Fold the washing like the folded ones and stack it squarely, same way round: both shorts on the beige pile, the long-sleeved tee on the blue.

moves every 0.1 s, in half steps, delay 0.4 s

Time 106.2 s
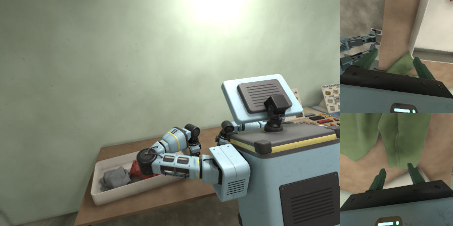C523 R566694501470595506480499402053e659646492 L522669456505600502477499597105e462623405

R452530493 L498490484500490496500
hold
hold
hold
R500500500
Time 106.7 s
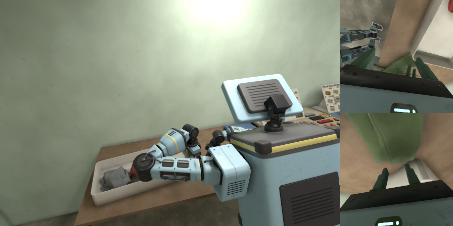C523 R547705499462592510472499404046e644653487 L521665449509599504466499594110e460622396

L499500498
L499500498
L499500498
hold
hold
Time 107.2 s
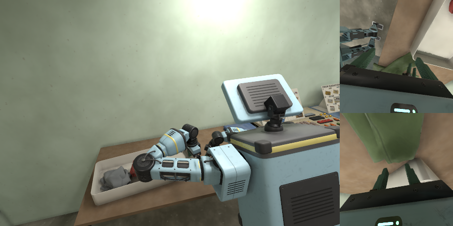C523 R547705499462592511472499404046e644653487 L521665449509599504465500594110e460622396

R487520505500500500503
R476538510500500500494
R470548510
R470544510
R481538506
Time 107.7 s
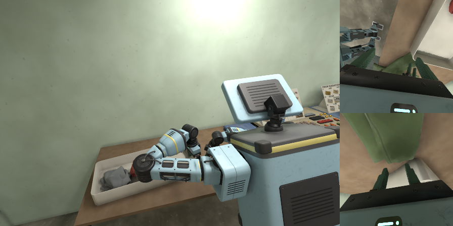C523 R546707499462592511472499404049e643653486 L521665449509599504465499594110e460622395

R493532503
R499528503
R498524501
R498516501
hold
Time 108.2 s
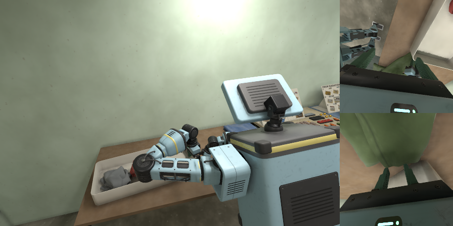C523 R540718502462592510472499404040e636658481 L521665449509599504465500594110e460622395

hold
R501502502500502500495 L500500500
Re501494504
hold
hold
hold
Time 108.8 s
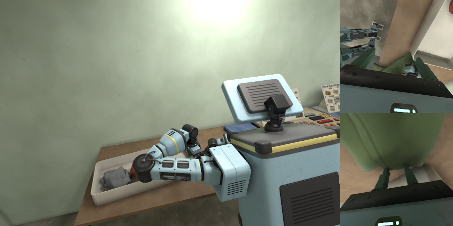C523 R540721502462592510472499404040e635659480 L521665449509599504465500594110e460622395

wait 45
R500502500502500499494
hold
hold
hold
R500502500500500500494
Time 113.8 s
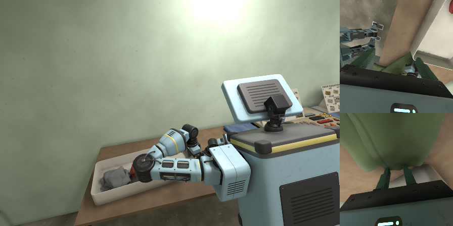C523 R540721502462592511471499404035e635658481 L521665449509599504465500594110e460622395

hold
hold
hold
R503502501500500500493
hold
